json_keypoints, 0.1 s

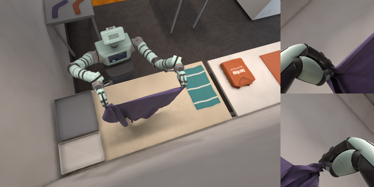R 679 -210 742, 97 -2 -26, 26 0 97, 0, tips 10 43 101, 19 44 105, 3 44 104. L 727 244 691, 91 -26 -31, -30 8 -95, 0, tips 12 -39 101, 19 -48 105, 3 -47 105. Base. Camera 911 -134 1430, -30 16 -94, 39 92 3
{"right": {"points": [563.4, -208.1, 773.5, 676.7, -210.1, 732.7, 681.9, -210.1, 752.0], "thumb": [9.9, 43.0, 100.7], "index": [19.3, 44.1, 105.0], "middle": [3.2, 44.1, 103.8]}, "left": {"points": [617.6, 275.5, 728.3, 724.2, 244.7, 681.6, 730.2, 243.1, 700.6], "thumb": [11.9, -39.3, 101.1], "index": [18.7, -47.6, 104.7], "middle": [3.0, -47.4, 104.7]}, "base": [0.0, 0.0, 0.000]}

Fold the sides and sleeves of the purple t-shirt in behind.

{"right": {"points": [563.0, -208.3, 773.9, 676.2, -210.3, 733.0, 681.4, -210.3, 752.3], "thumb": [16.9, 66.3, 85.5], "index": [15.4, 23.6, 93.8], "middle": [4.1, 34.8, 98.7]}, "left": {"points": [617.3, 275.7, 728.5, 724.0, 245.0, 681.8, 730.0, 243.4, 700.8], "thumb": [17.1, -62.9, 87.0], "index": [16.1, -26.3, 93.4], "middle": [4.0, -36.7, 99.0]}}
